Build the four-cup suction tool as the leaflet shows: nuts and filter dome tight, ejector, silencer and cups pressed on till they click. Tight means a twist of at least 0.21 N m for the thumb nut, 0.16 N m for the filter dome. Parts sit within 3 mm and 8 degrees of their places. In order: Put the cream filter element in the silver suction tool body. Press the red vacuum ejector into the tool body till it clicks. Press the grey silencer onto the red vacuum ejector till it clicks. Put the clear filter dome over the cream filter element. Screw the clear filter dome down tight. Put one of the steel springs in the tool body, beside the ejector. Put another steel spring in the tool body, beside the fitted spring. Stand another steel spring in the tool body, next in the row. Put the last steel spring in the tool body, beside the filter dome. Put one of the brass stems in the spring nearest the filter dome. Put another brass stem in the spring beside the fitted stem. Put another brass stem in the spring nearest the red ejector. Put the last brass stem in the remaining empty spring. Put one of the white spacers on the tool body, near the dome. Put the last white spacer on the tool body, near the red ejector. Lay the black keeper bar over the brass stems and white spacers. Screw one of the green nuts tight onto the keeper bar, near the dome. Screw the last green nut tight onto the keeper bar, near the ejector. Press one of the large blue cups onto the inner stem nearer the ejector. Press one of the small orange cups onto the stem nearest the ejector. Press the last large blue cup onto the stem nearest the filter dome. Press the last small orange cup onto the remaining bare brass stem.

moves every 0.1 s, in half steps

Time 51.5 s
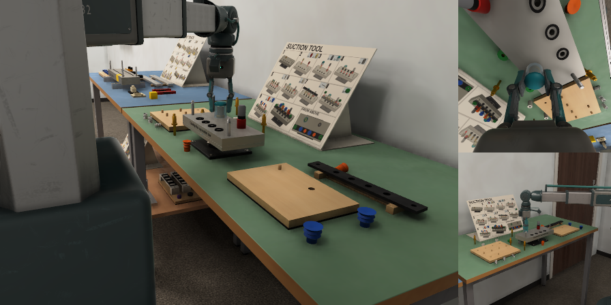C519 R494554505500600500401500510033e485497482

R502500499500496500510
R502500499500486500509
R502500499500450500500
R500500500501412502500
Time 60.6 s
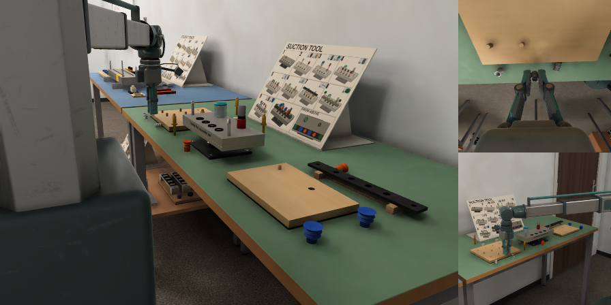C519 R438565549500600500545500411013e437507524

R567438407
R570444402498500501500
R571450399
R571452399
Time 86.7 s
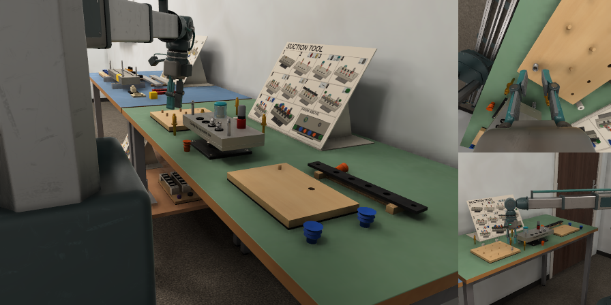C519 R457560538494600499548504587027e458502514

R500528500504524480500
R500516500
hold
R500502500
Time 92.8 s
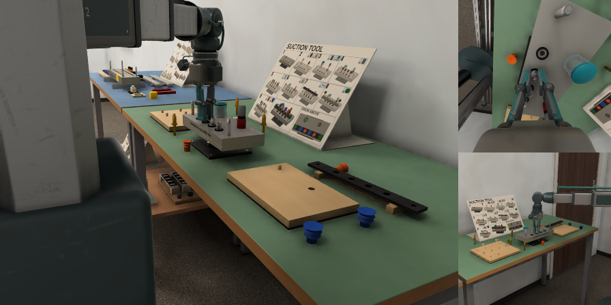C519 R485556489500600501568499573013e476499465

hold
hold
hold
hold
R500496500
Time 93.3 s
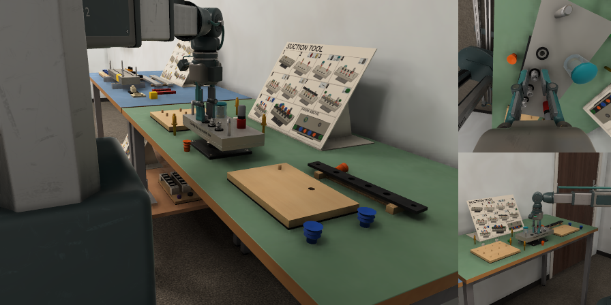C519 R485556489500600501568499573023e476499465

R500488500500502500500
R502474499500508500500
R502458495500518500500
R506450487500530500507
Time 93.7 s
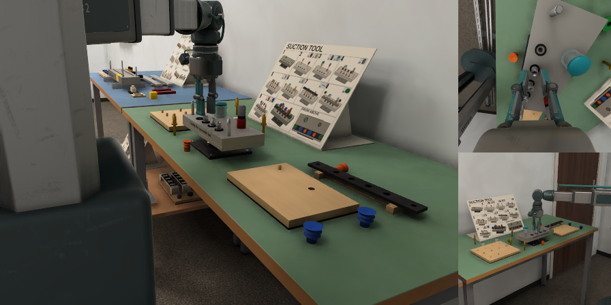C519 R485551488500600501573499568023e476496465

R512454475500536500500
R517472464500540500500
R521502461498540501500
R517526464498540501500
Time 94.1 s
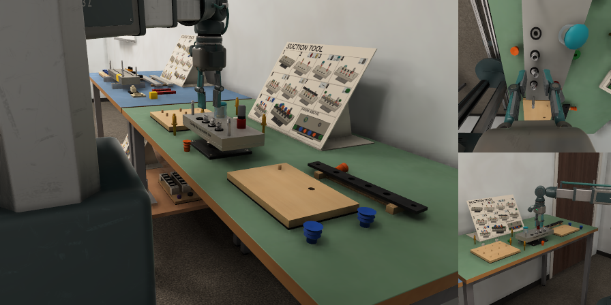C519 R488547482500600500587500549030e478491460

R514544474498538501500
R509548482500534500500
R505542490500524500500
R501528496500514500500
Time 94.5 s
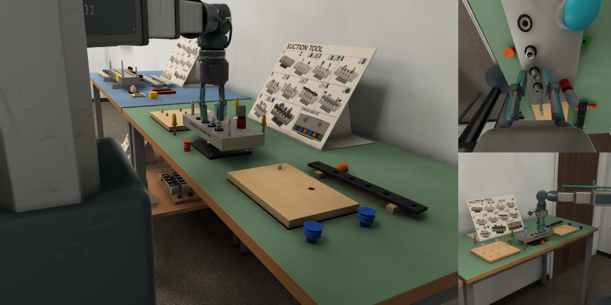C519 R490555479500600500595500532030e480497456

R500516500
hold
hold
R500500500500500500480
hold
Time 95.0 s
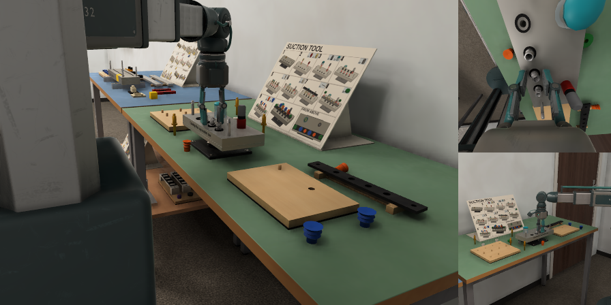C519 R490556479500600500595500530030e480499456

hold
hold
hold
hold
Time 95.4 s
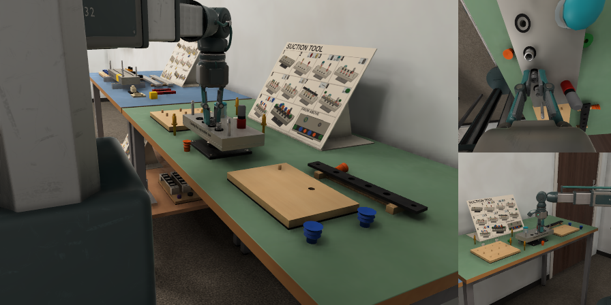C519 R490556479500600500595500530013e480499456

hold
hold
R499502498
R501504497
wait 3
R499500498500500500510
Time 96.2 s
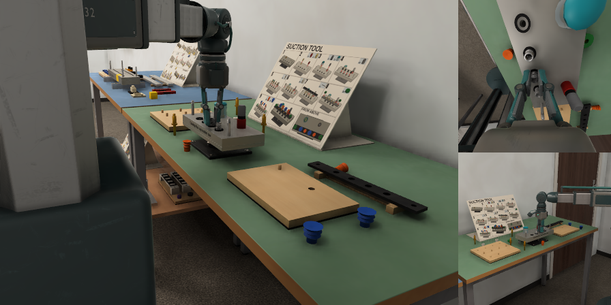C519 R490557479500600500595500530013e480499456

hold
hold
hold
R500498500
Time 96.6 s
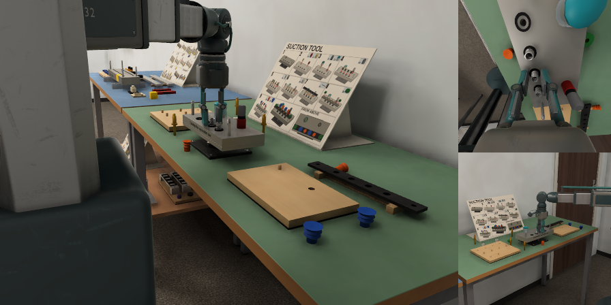C519 R490557479500600500595500530023e480499456

R500486500
R500470500
R500448500
R500434500
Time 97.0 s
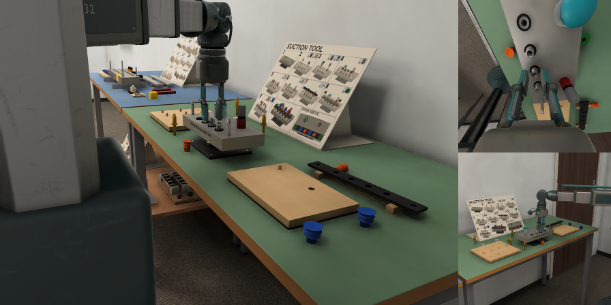C519 R490552479500600500595500530023e480496456

R500440500
R500456500
R500476500
hold
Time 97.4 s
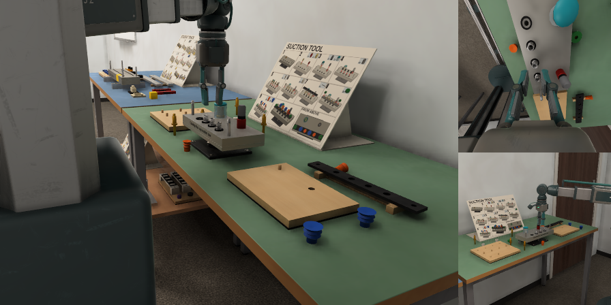C519 R490543479500600500595500530023e480488456

hold
hold
hold
B503500500
B508500500
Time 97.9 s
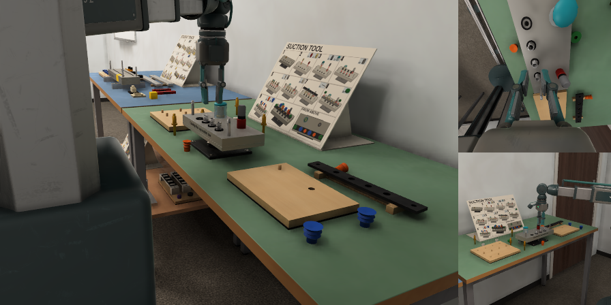C519 R490543479500600500595500530023e480488456

B514501499
B520501499
B526500499
B531501499
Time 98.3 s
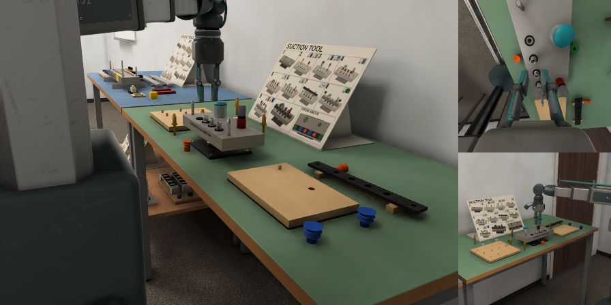C519 R486543488500600500595500530023e476488464

R501500502 B536502499
B541501499
B546501499
B551502498
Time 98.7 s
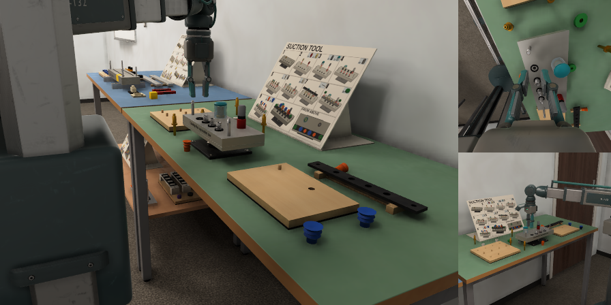C519 R478543505500600500596500530023e469488479

B555503498
B558503498
B561502498
B564502498
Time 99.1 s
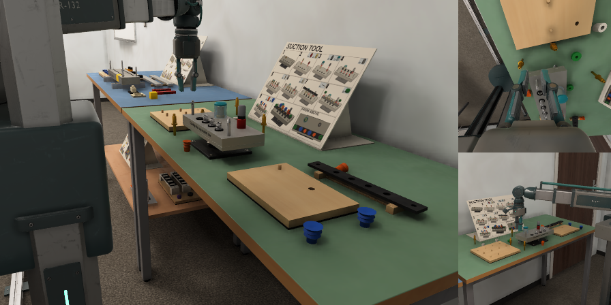C519 R468543527500600500596500529023e459488501

B567503498
B570504498
B571504498
B572503498
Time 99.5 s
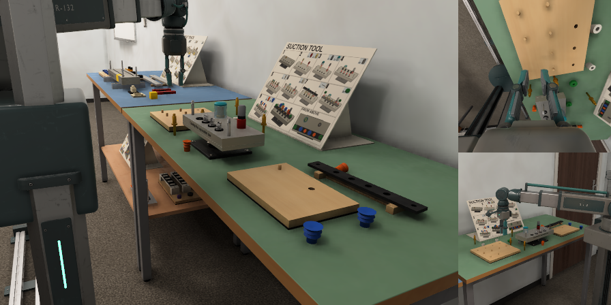C519 R455543554500600500596500528023e446488528

B573503498
B574504497
B574504497
B573504498
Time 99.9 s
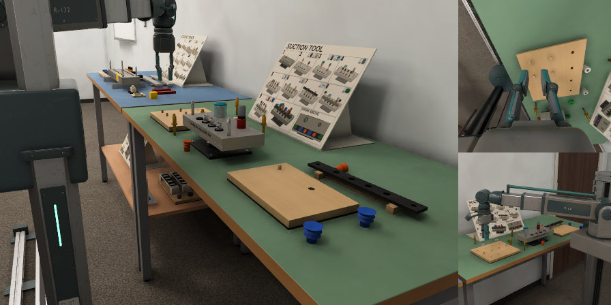C519 R441543583500600500596500528023e433488557

B571505498
B570504498
B568504498
B566505498
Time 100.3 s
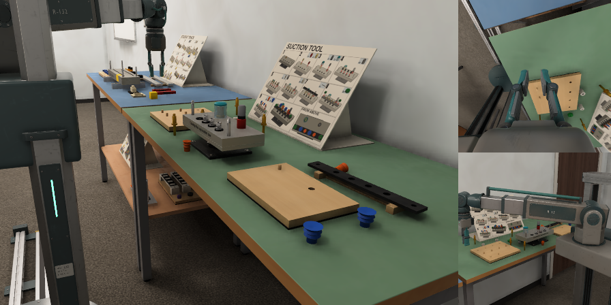C519 R429543610500600500596500527023e419488584

B563504498
B560503498
B556504498
B552504498
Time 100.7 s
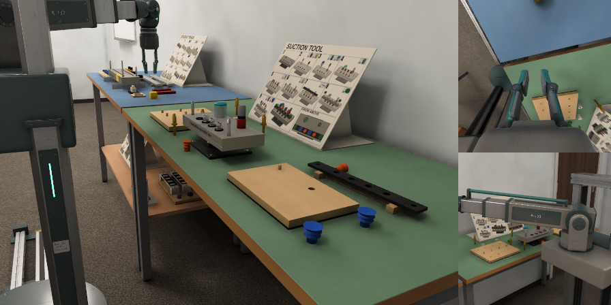C519 R418543632500600500596500526023e408488607

B548503498
B543503499
B538503499
B533503499
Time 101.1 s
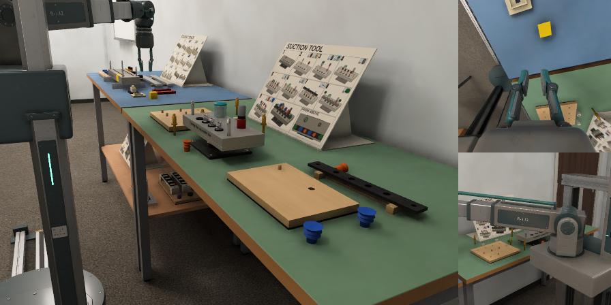C519 R411543648500600500597500526023e400488624

B528502499
B523501499
B517501499
B511501500
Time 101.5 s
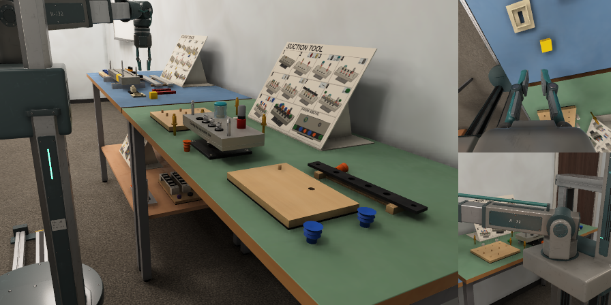C519 R407543656500600500597500526023e396488633

B505501500
hold
hold
hold
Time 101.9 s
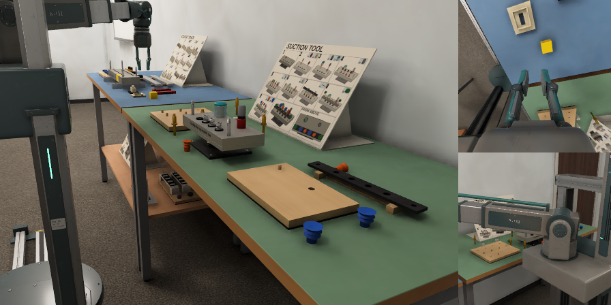C519 R407543657500600500597500526023e396488634

hold
R508502488498502501500
R520504475494502502503
R542508449490506502500
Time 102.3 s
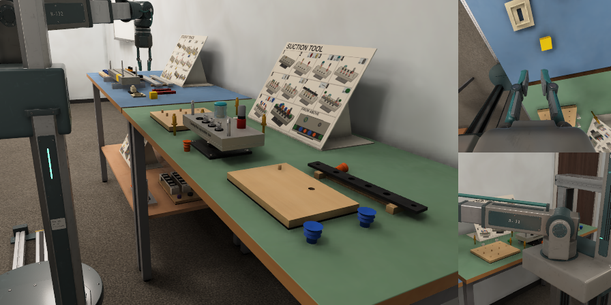C519 R408543655499600499597501525023e397488633

R559512427486508503500
R572514411483510505500
R578516403478512504500
R580516402475512503500
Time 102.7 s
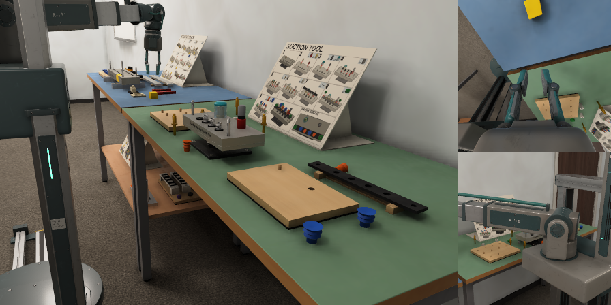C519 R421546639496599488598506518026e408490626

R581516399475512503500
R581516399475512503500
R580518397474514504500
R580518397473514502500
